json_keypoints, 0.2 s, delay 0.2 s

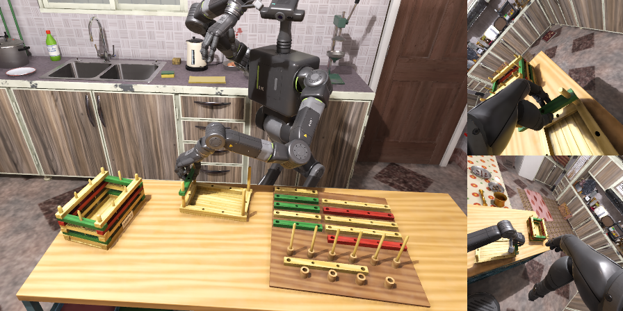R 367 49 502, 0 0 -100, 100 0 0, 96, tips 15 -12 123, 21 106 124, 4 106 125, -13 107 122, -28 104 102. L 574 116 102, 1 0 -100, -66 75 0, 17, tips 15 -30 125, 24 -62 126, 6 -63 125, -11 -43 56, -22 -42 51. Base. Camera 1053 952 806, -54 -65 -54, -78 63 2
{"right": {"points": [367.7, 48.4, 622.4, 309.3, 48.5, 502.6, 425.3, 48.7, 502.2], "thumb": [15.0, -12.0, 123.1], "index": [21.1, 105.7, 124.2], "middle": [4.0, 106.2, 125.3], "ring": [-12.5, 106.7, 121.6], "little": [-28.1, 104.4, 102.2]}, "left": {"points": [572.5, 115.9, 222.4, 561.3, 130.2, 102.3, 585.9, 102.0, 102.5], "thumb": [15.0, -30.0, 124.7], "index": [24.0, -62.2, 125.6], "middle": [6.1, -62.6, 125.4], "ring": [-10.5, -42.7, 55.7], "little": [-22.3, -41.6, 50.7]}, "base": [0.0, 0.0, 0.000]}

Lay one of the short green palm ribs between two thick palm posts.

{"right": {"points": [367.5, 48.4, 622.4, 309.2, 48.6, 502.6, 425.2, 48.7, 502.3], "thumb": [14.9, -11.9, 123.1]}, "left": {"points": [572.5, 115.7, 166.7, 566.4, 124.4, 46.6, 581.2, 107.4, 46.7], "thumb": [16.7, -42.6, 120.7], "index": [22.8, -55.2, 123.7], "middle": [5.9, -57.0, 123.4], "ring": [-10.7, -43.0, 55.6], "little": [-22.0, -41.6, 50.6]}}
